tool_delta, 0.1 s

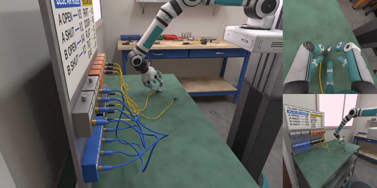R 101 461 1065, 53 77 36, 34 20 -92, 43, tips 0 -30 145, 28 -9 146, 18 24 145, -17 23 146, -27 -9 146. Base. Camera 520, 0 45 90, 100 -1 0

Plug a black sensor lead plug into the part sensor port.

R500500521497505504497t500504499i494502497m496495498r504495497l506502497 B500500500
